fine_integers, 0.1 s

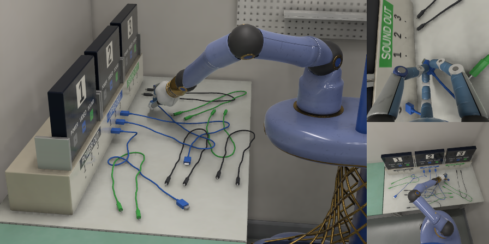R 615 -136 846, 51 -63 -59, -37 46 -81, 9, tips 0 -6 142, 16 3 146, -16 3 146. Base. Camera 303 1726 1645, 10 -90 -42, -99 -12 1
61486,-13609,84596,-8496,24142,-12246,929,0,-579,14237,1561,339,14614,-1581,339,14620,0,0,0

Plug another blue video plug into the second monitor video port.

61495,-13631,84614,-8494,24142,-12245,0,0,-279,14137,-239,-161,13714,319,-161,13720,0,-3,-1
